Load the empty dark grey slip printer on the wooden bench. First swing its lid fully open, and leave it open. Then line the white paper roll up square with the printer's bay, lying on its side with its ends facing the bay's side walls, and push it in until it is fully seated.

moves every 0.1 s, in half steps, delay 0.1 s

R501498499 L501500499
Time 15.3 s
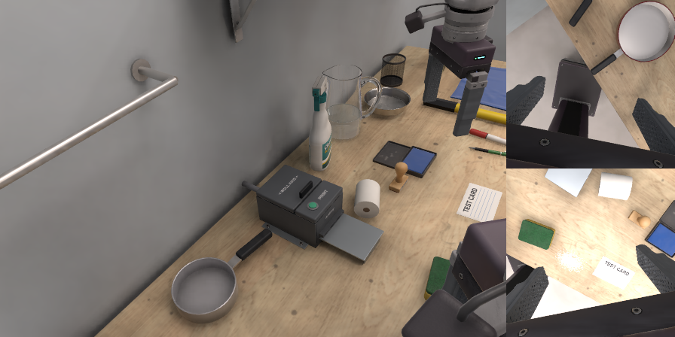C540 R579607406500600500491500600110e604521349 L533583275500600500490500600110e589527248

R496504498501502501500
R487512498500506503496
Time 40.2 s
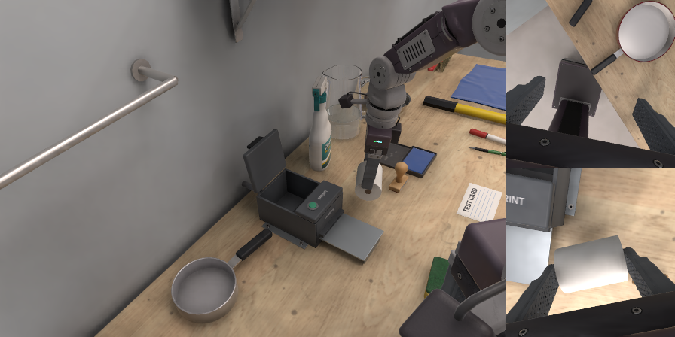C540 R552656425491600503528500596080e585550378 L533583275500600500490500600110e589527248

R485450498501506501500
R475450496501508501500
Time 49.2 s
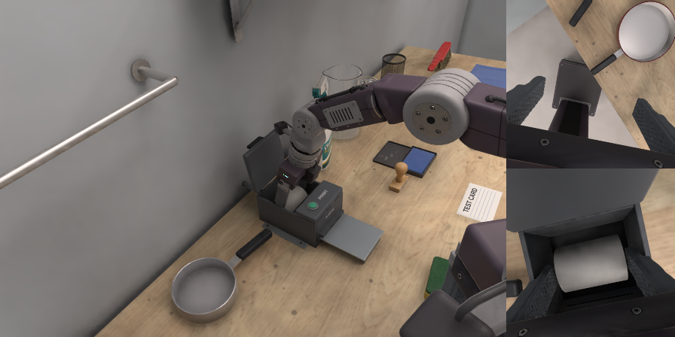C540 R505672425479596517564500577085e562581374 L533583275500600500490500600110e589527248

R503498497500500500497
hold
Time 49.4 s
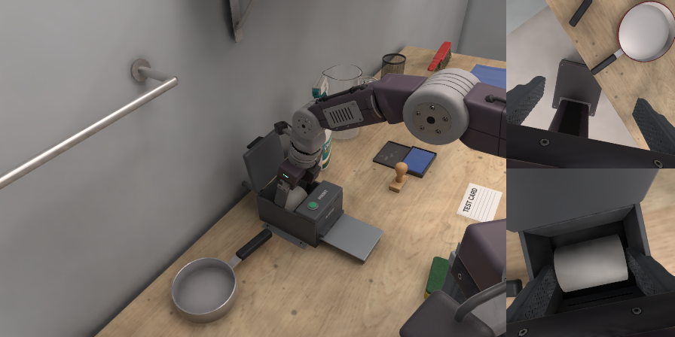C540 R505672425479596517564500577088e562581374 L533583275500600500490500600110e589527248

hold
R503492497
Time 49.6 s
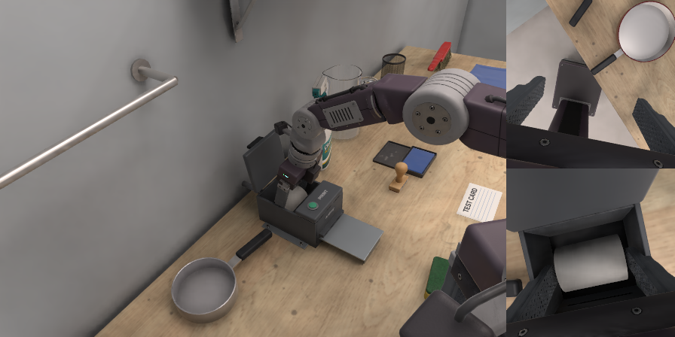C540 R505672425479596517564500577084e562581374 L533583275500600500490500600110e589527248

R502484496
R503478495
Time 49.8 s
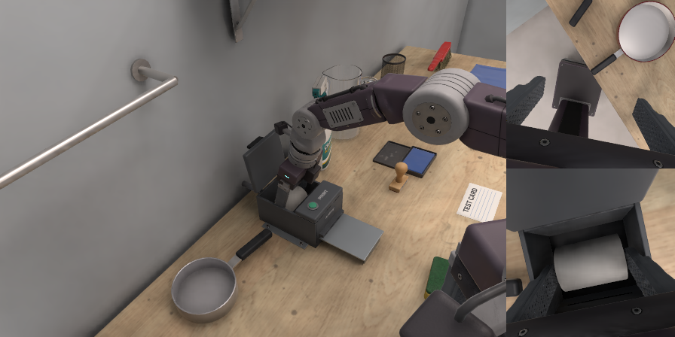C540 R505671425479596517564500577084e562579373 L533583275500600500490500600110e589527248

R506474495
R506470495
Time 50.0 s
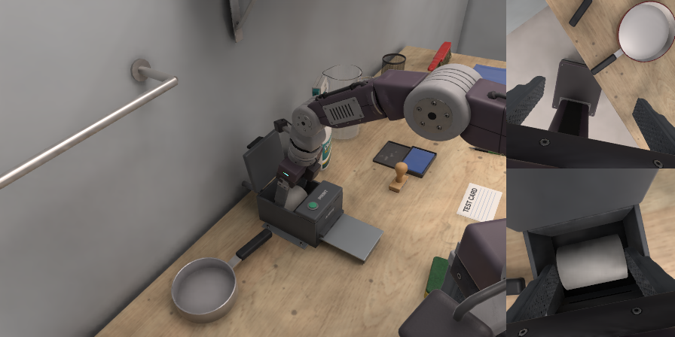C540 R505668425479596517563500577084e563576373 L533583275500600500490500600110e589527248

R504468496
R504464496
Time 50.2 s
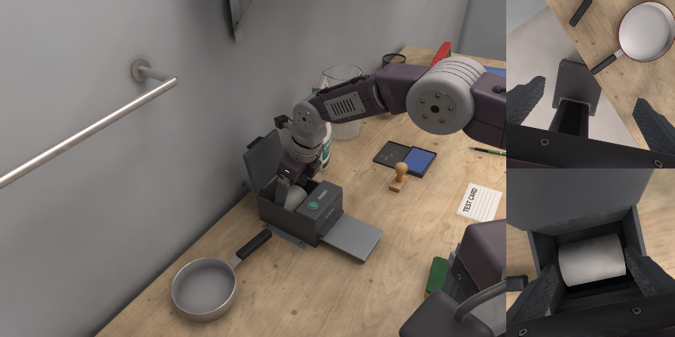C540 R505665424479596517564500577084e563574373 L533583275500600500490500600110e589527248

R507464493
R509462495
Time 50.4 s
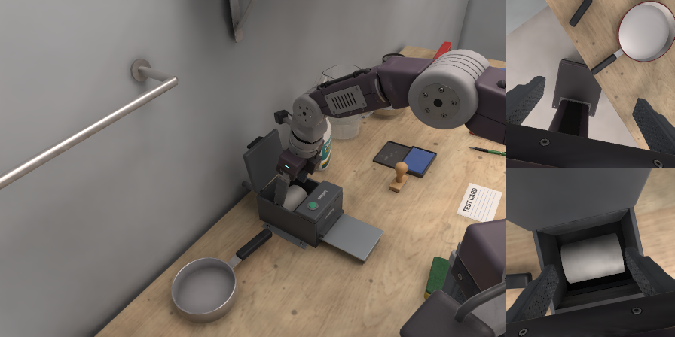C540 R505662424479596517564500577084e564570372 L533583275500600500490500600110e589527248

R510460494500500500506
R513458491
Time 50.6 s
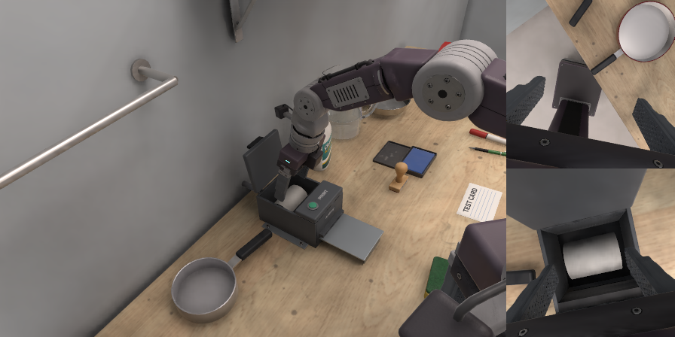C540 R506658424479596517564500577084e564567372 L533583275500600500490500600110e589527248

R515456490499500499504
R518456487497500497500
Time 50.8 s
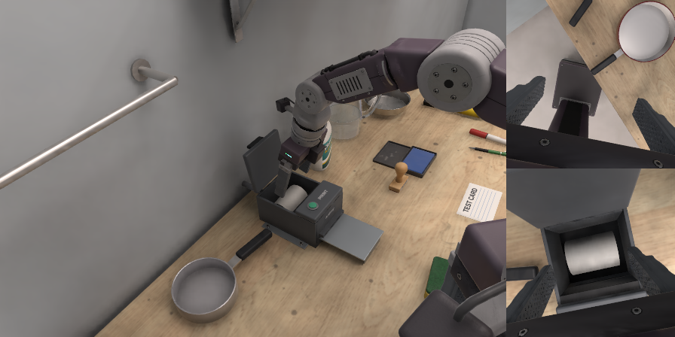C540 R507654423479596517564500577094e566562371 L533583275500600500490500600110e589527248

R521458484497500497504
R522460483496500496500
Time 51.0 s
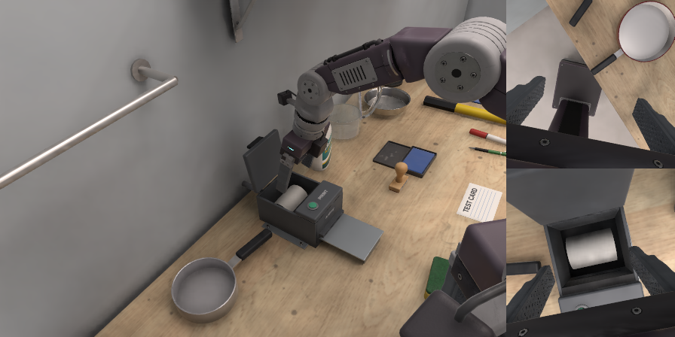C540 R509650422480597516564500577098e567558370 L533583275500600500490500600110e589527248

R524462482496500496500
R525468480496500496500
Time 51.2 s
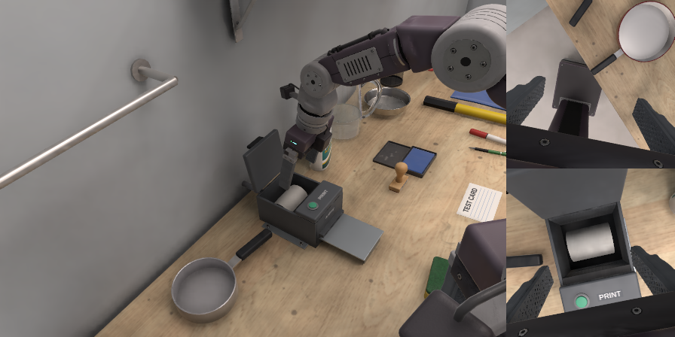C540 R512644420482597515564500577098e568555369 L533583275500600500490500600110e589527248

R525472480496500496505
R528472480496500496500
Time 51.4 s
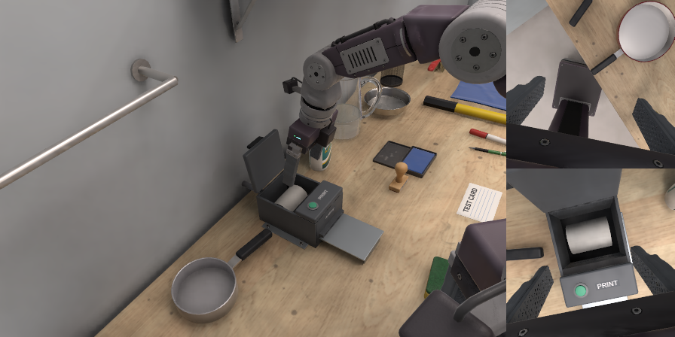C540 R514642418483598514564500577103e570551368 L533583275500600500490500600110e589527248

R530474479496500496500
R531476478496500496500
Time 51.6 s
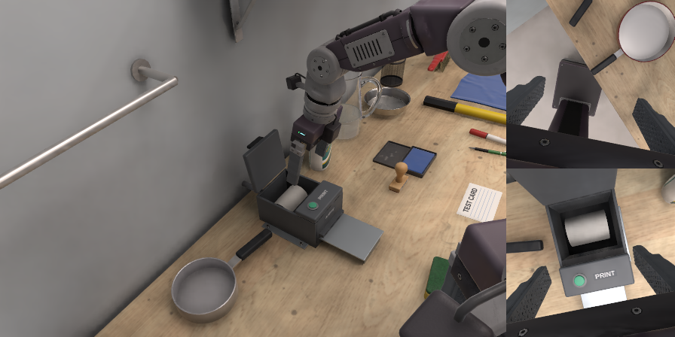C540 R517639416484598513564500577103e571548366 L533583275500600500490500600110e589527248

R531478478496500496504
R531480478496500496500
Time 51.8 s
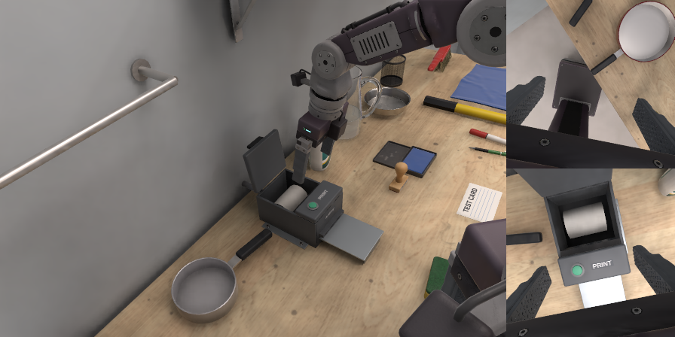C540 R520637414485598512564500577107e573545365 L533583275500600500490500600110e589527248

R531484478496500496500
R532486479496500496500
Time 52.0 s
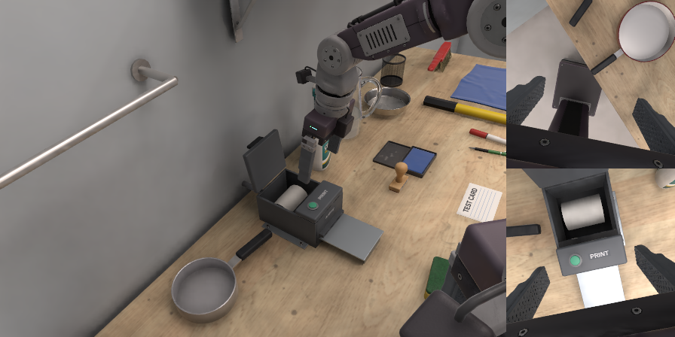C540 R524635411487599510564500577107e575542364 L533583275500600500490500600110e589527248

R531488481496500496500
R527490482496500496500
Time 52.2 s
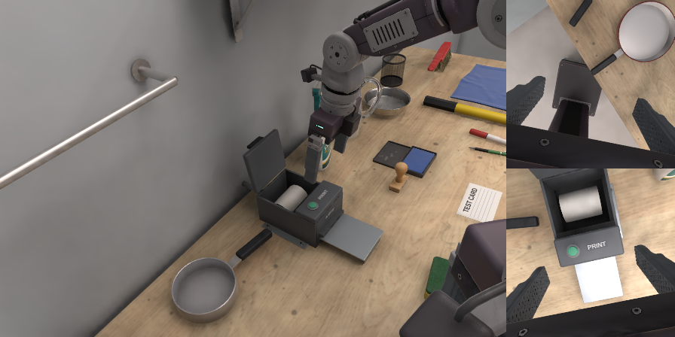C540 R526634410488599509564501577107e576540363 L533583275500600500490500600110e589527248

R525492483496500496503
R522492486496500496500
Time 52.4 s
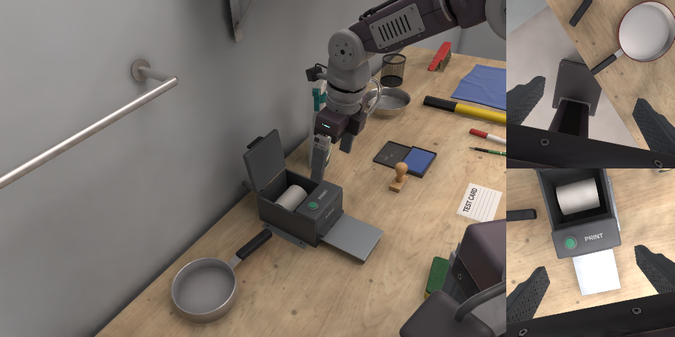C540 R528633408490599508564501577107e577539362 L533583275500600500490500600110e589527248

R519494488
R512496492
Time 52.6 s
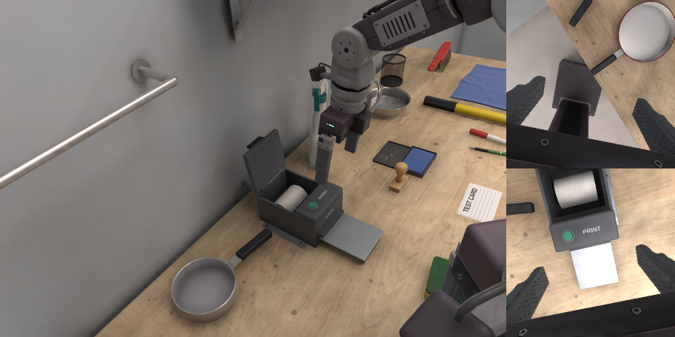C540 R531633407491599506564501577110e578538362 L533583275500600500490500600110e589527248

hold
hold
